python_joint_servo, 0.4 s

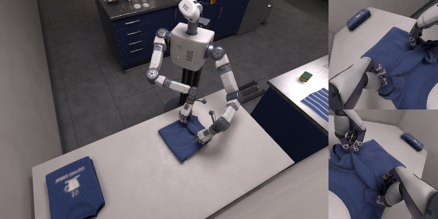R joints 68 -10 -94 84 31 -92 112, 471 200 57, 2 17 -99, 98 -22 -2, 43, tips 15 18 124, 21 76 125, 4 77 125, -13 76 122, -28 78 109. L joints 35 43 -17 81 69 -87 -31, 568 347 70, -20 -1 -98, -72 68 14, 0, tips 16 -41 123, 22 -56 126, 4 -55 125, -12 -50 122, -27 -52 110. Torso joints 691. Base. Camera 1190 385 1183, -52 -28 -81, -47 88 0
right.servo_j([1.182, -0.181, -1.636, 1.474, 0.544, -1.607, 1.951])
right.gripper.move(0.043)
right.move_thumb(0.015, 0.018, 0.124)
right.move_index(0.021, 0.076, 0.125)
right.move_middle(0.004, 0.077, 0.125)
right.move_ring(-0.013, 0.076, 0.122)
right.move_little(-0.028, 0.078, 0.109)
left.servo_j([0.616, 0.742, -0.298, 1.411, 1.211, -1.520, -0.545])
left.gripper.move(0.000)
left.move_thumb(0.016, -0.041, 0.123)
left.move_index(0.022, -0.056, 0.126)
left.move_middle(0.004, -0.055, 0.125)
left.move_ring(-0.012, -0.050, 0.122)
left.move_little(-0.027, -0.052, 0.110)
torso.move(0.691)
base.move(0.000, 0.000, 0.000)

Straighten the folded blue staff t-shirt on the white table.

right.servo_j([1.180, -0.183, -1.641, 1.483, 0.534, -1.606, 1.956])
right.gripper.move(0.028)
right.move_thumb(0.015, 0.030, 0.122)
right.move_index(0.021, 0.068, 0.124)
right.move_middle(0.004, 0.072, 0.124)
right.move_ring(-0.013, 0.068, 0.122)
right.move_little(-0.028, 0.071, 0.109)
left.move_thumb(0.017, -0.052, 0.119)
left.move_index(0.020, -0.048, 0.123)
left.move_middle(0.004, -0.052, 0.123)
left.move_little(-0.027, -0.051, 0.110)
